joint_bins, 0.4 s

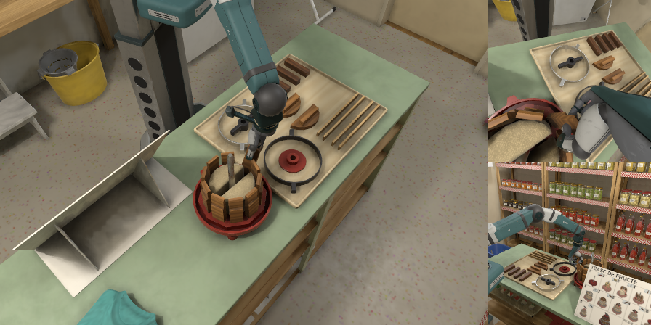R joints 41 62 60 65 -133, 501 -434 132, -7 -53 -85, -7 85 -53, 8, tips 18 31 106, 18 61 107, 6 45 62. Torso joints 697. Base. Camera 720 -993 992, -22 52 -83, 92 39 0

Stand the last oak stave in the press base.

131 121 142 112 129 0 128 128 128 128 128 128 128 128 128 128 128 128 128
